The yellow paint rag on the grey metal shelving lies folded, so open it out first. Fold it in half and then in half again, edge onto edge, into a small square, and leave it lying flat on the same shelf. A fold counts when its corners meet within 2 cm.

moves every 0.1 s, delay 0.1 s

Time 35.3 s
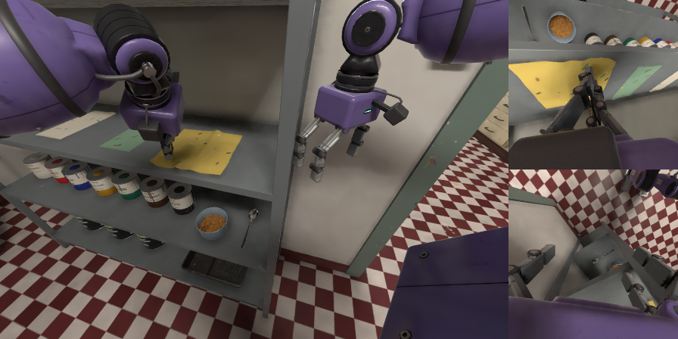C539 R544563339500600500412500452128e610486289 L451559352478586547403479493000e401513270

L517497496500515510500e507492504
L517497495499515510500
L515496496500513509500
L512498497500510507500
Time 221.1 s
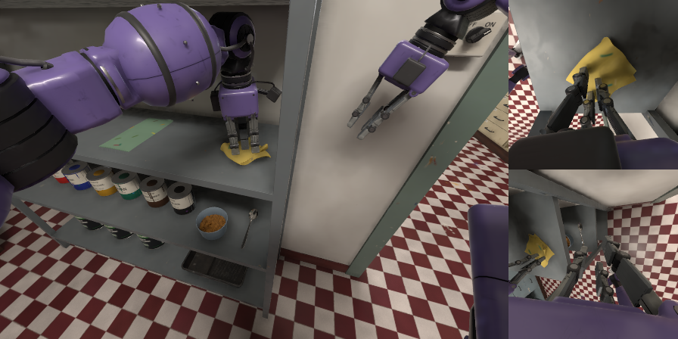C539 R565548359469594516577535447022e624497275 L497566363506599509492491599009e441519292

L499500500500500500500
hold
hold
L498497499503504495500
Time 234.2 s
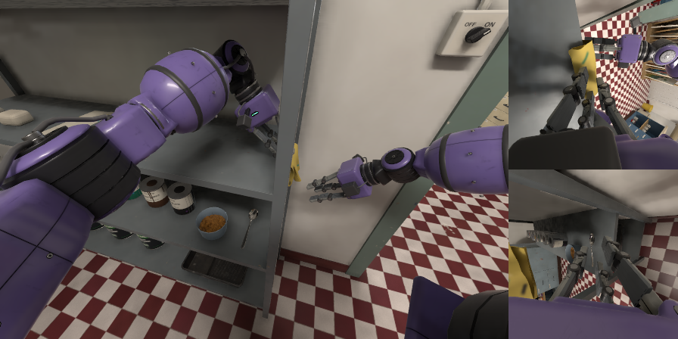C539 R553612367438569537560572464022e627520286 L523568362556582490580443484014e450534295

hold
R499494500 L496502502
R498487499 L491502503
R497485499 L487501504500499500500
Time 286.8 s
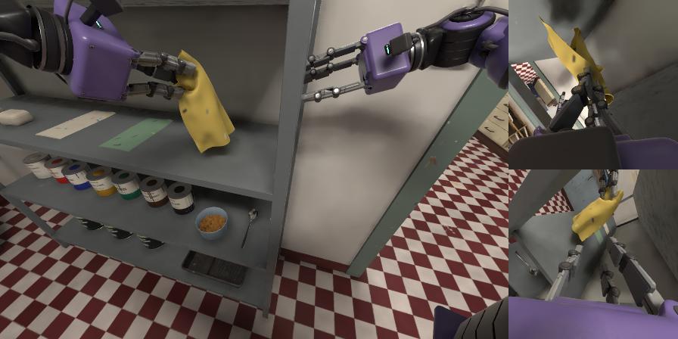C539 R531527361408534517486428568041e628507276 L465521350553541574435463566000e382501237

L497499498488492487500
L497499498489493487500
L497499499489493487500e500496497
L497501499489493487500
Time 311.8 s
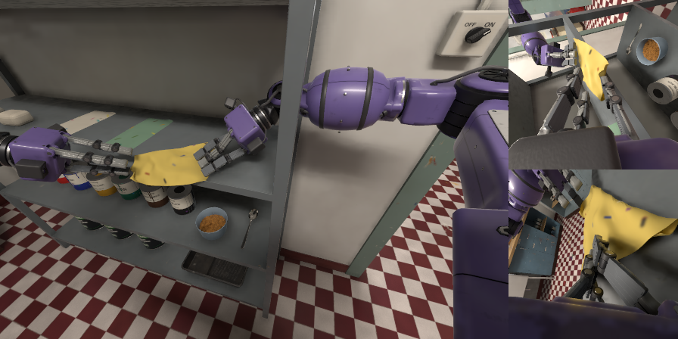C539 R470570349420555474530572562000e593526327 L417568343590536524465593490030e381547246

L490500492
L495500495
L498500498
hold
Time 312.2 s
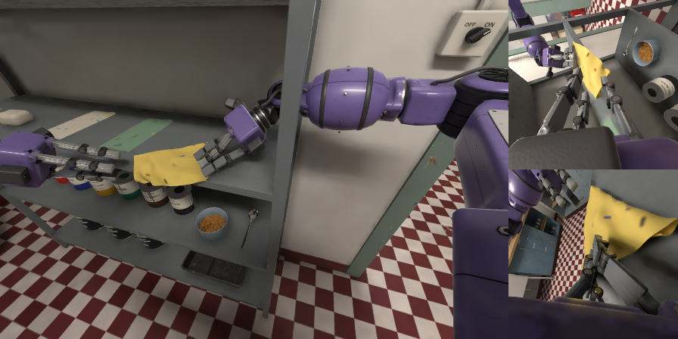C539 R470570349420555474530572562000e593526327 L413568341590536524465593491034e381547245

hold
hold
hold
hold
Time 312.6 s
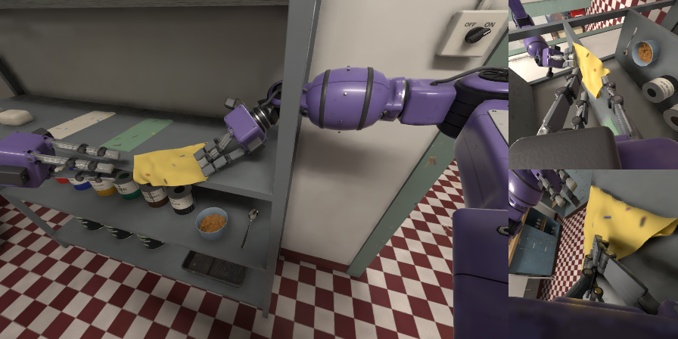C539 R470570349420555474530572562000e593526327 L413568341590536524465593491034e381546245

hold
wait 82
L499500495507499503500
L499500488515498506500
L497499481522497508500
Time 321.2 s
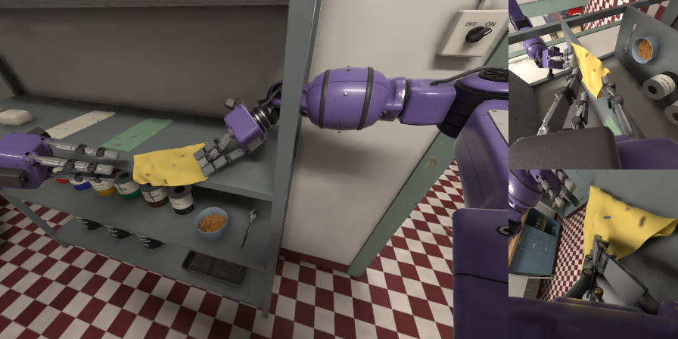C539 R470570349420555474530572562000e593526326 L413568338588537529461592500034e378547238

L497498478526497510503
L500499479527499513500
L504501482527501516504e491496457
L508502487525503518500e494493467
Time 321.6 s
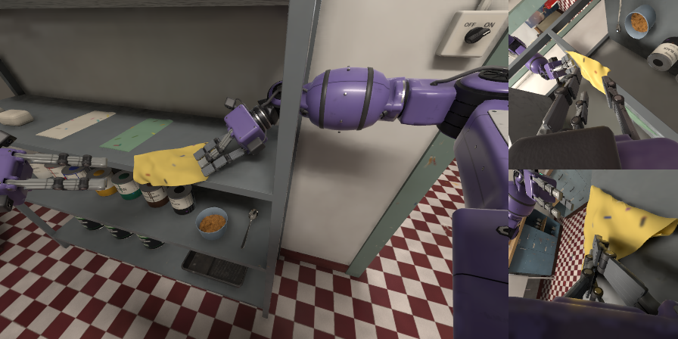C539 R470570349420555474530572562000e593526327 L413568330580539546444575534038e372547217

L511502490523504520500
L512502491523504521500
L512502491523504520500
L512502491523504520500
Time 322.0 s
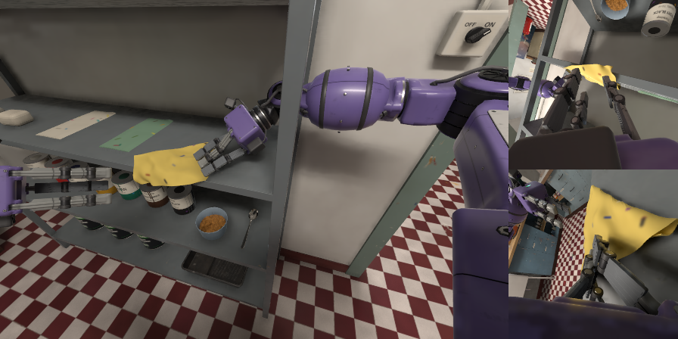C539 R470570349420555474530572562000e593526327 L418569325570544557428538558038e370544206

L513502492523504521503
L513502492523504521500
L512502492522504521505
L512503494521504522500
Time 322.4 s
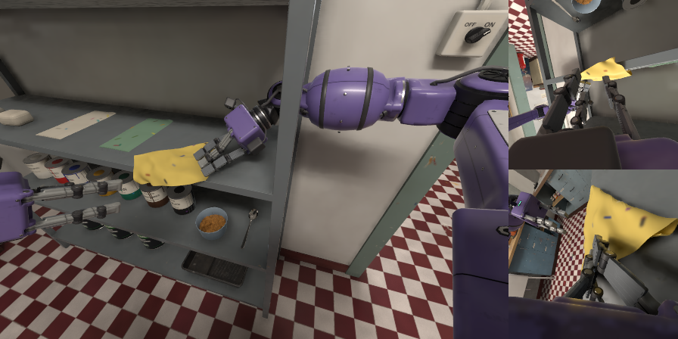C539 R470570349420555474530572562000e593526327 L424570322559543569427491568039e370541197

L514504498519504523506e500489494
L514505501517504524500e499485499
L514505504515504524500e499484506
L513504504514503522500e500493508
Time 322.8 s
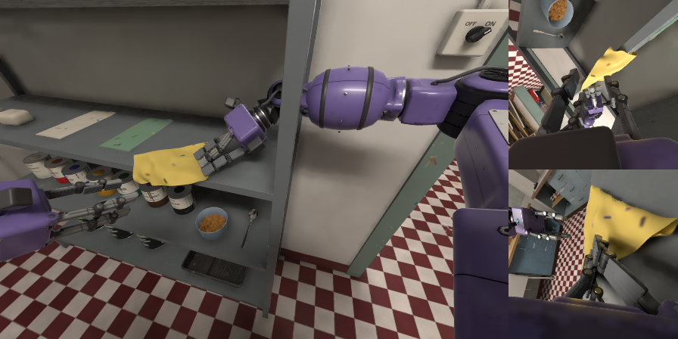C539 R470570349420555474530572562000e593526326 L430572322548542577443448564045e370535196

L512504503513503520500e500510505
L512505503512503520504e500523505
L513506504514502523500
L514505506516503526500
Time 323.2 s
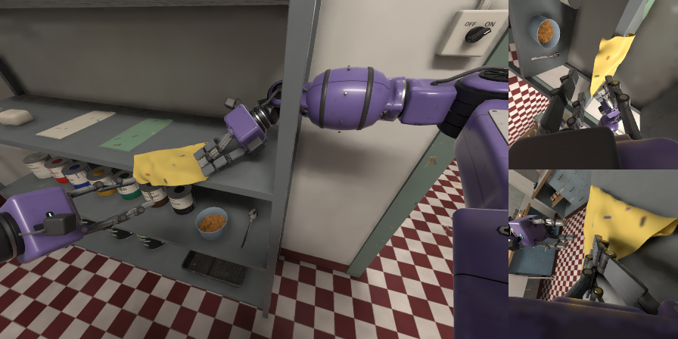C539 R470570349420555474530572562000e594526326 L436574323538540584467421552049e370544199

L514504506517503526500
L514504505516503525503e508542508
L512503504513502521500e510541507
L509502503510501515500e510534504
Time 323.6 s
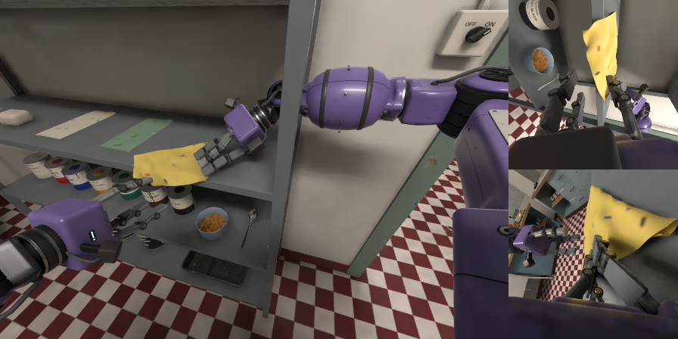C539 R470570349420555474530572562000e593526327 L442575325528532591501405533052e373561203

L504502502505501508500e506519501
L501501501502500502500e502506500
L500501500e500501500
hold
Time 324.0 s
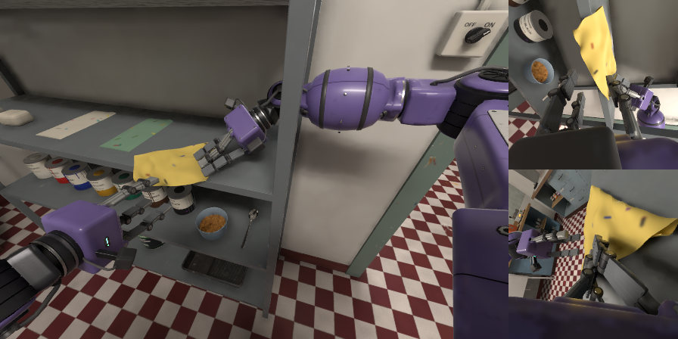C539 R470570349420555474530572562000e593526327 L443576326526529592508404528052e375566203

hold
hold
hold
hold
hold
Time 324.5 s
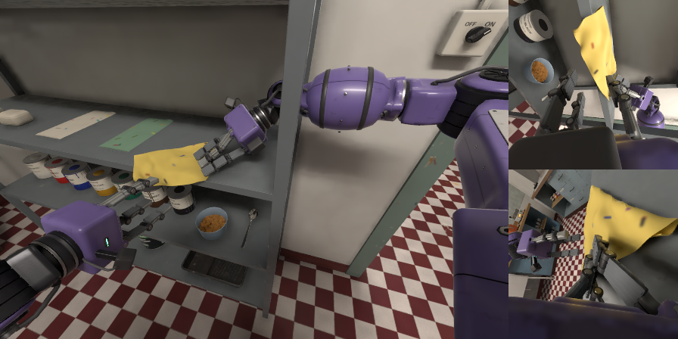C539 R470570349420555474530572562000e593526326 L443576326526529592508404528052e375566203

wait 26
L502504506500499496494e507518503
L503507513501498492490e515536505
L504507519502498491500e519542509
L506505521503498492488e521540513
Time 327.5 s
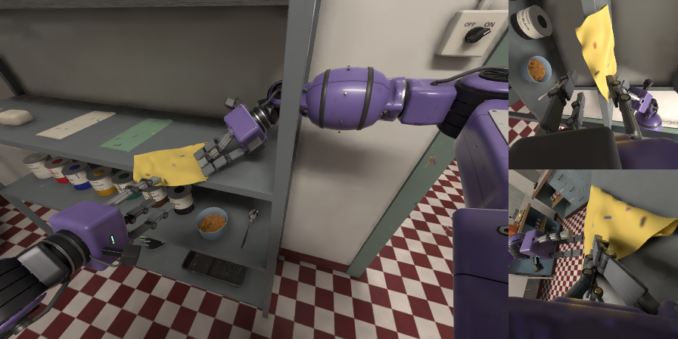C539 R470570349420555475530572562000e593526327 L444578330527526593500404527052e380578206

L506503520504499495500e522536513
L506501518504500498500e521530511
L504498514504500499500e516522510
L503496509e511514507
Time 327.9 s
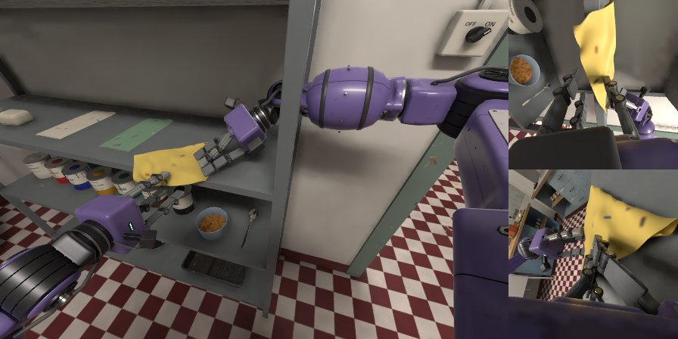C539 R470570349420555475530572562000e593526327 L447579338528519594493403522040e388591211

L501493504502500501500e507508505
L500490500501500502500e502502503
L500490497501500504500e498497502
L500489497502501506500e494492502
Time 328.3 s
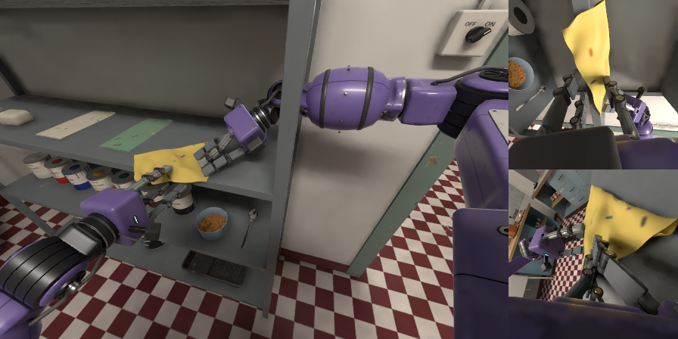C539 R470570349420555474530572562000e593526327 L447575339527518595495402520040e390592213

L500489498502501506500e493490502
L501490499502501506500
L501491501
L501494502
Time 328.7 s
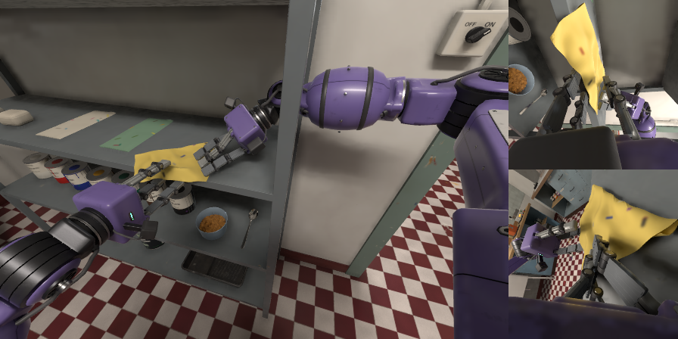C539 R470570349420555474530572562000e593526327 L447571339527517595505401517040e387588214

L501497503
L501499503
L501499502
hold
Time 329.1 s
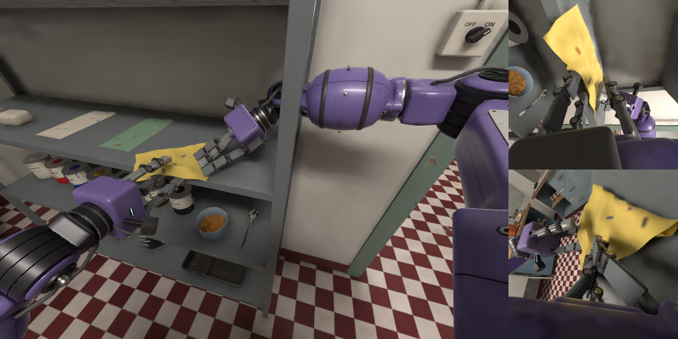C539 R470570349420555474530572562000e593526327 L448569340527517595505401517040e387588216

hold
hold
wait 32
L499500499500500500494
L499500498500500500484
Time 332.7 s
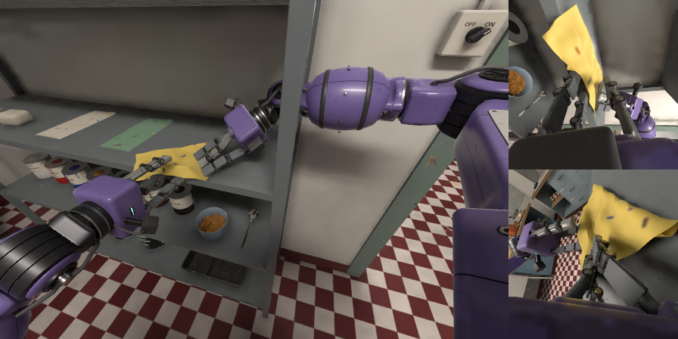C539 R470570349420555474530572562000e593526326 L448569340527517595505401517040e387588215

L499501498
L500502498500500500474
L500504498
L500505498500500500477
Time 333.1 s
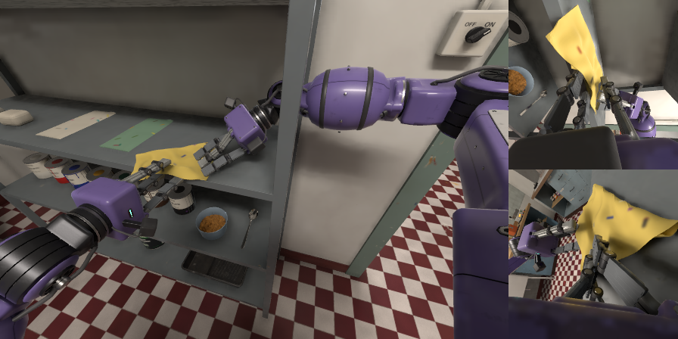C539 R470570349420555474530572562000e593526327 L447570339527517595505401517015e387588214

L499505499
L500505499500500500495e504507497
L500505500e505508498
L500505500
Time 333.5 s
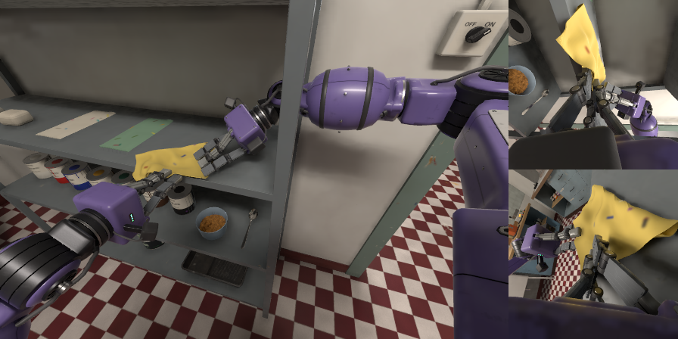C539 R470570349420555474530572562000e593526327 L447572338527517595505402517000e389591213

L499504501
L499503500
L500502500
hold
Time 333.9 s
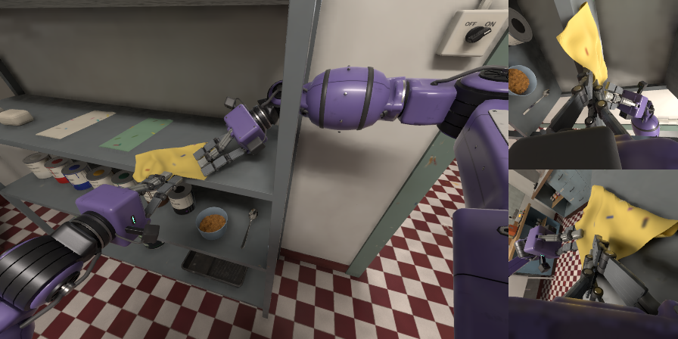C539 R469570349420555475530572562000e593526326 L447574338527517595505401517000e389591212

hold
hold
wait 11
R501494500
R502488501
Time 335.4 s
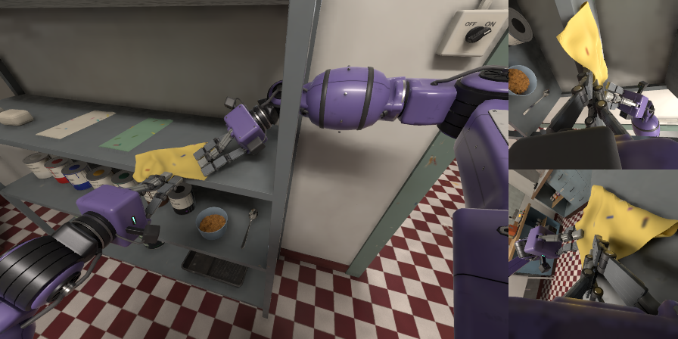C539 R470569349420555475530572562000e594526326 L447574338527517595505402517000e389592212

R504486502
R506487504 L500499500
R512485507500501501500 L501496503499500500500
R519484510500502501500 L502493507499501501500
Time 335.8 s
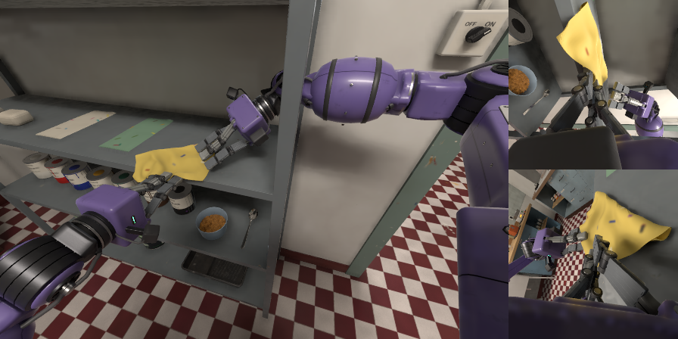C539 R473563351420554475530572562000e596523325 L447573339527518595505402517000e389591213

R523484512499502501500 L504491508499501501500
R524484512499502501500 L504491508498501500500
R526488512499503502500 L504490508498501500500
R528492512499505503500 L504489509498501501500
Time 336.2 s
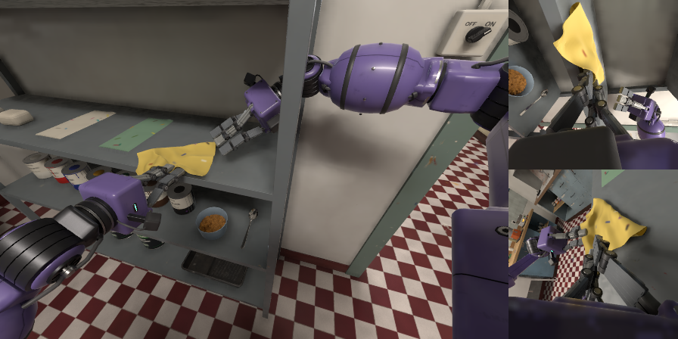C539 R484556356418552478531574560000e602519319 L449569343529520594506402519000e388587219

R529494511500506503500 L505487511498502501500
R529495511500506503500 L506483514
R526496510499505503500 L507482515498502500500
R521497508499504503500 L508482515498502501500
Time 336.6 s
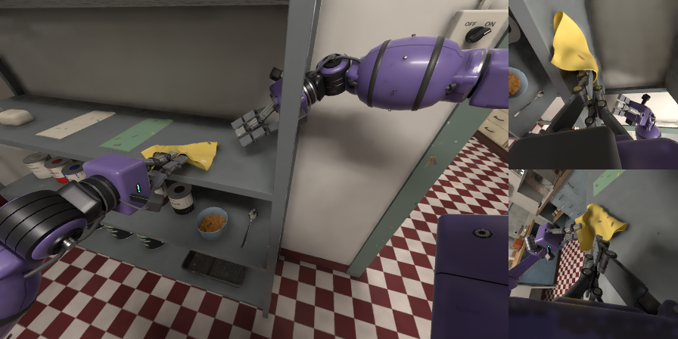C539 R496554361414548485532576557000e609514311 L452562348531523592507403522000e387582229

R512498504 L507482514498502501500
L507481513498502500500
L505480512
L505479510499501501500
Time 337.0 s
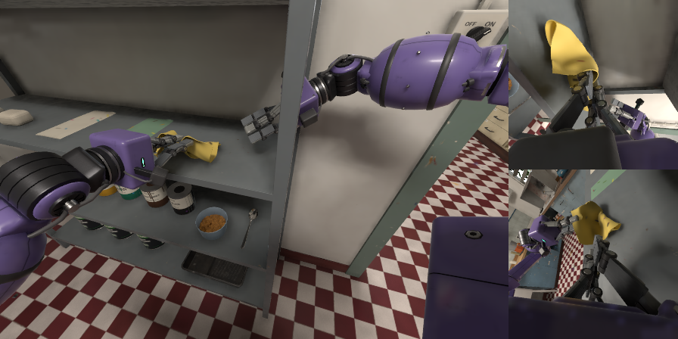C539 R499553362413547486532576556000e610513309 L455554354533525591508403524000e387575239

L505478507
L504476506
L504476505
L504476505499501500500
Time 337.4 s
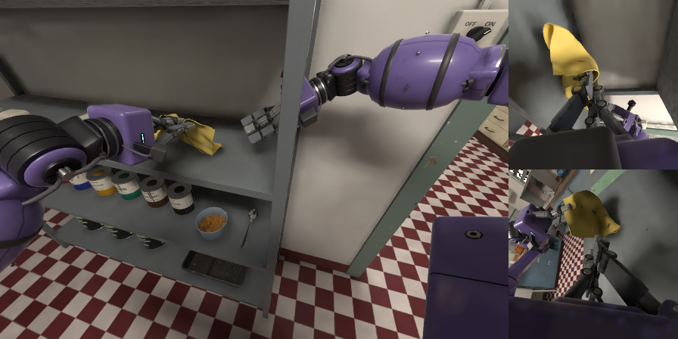C539 R499553362413547486532576556000e610513309 L457544357533526591509404525000e388568246

L504477505
L504477506
L504479505
L503482504
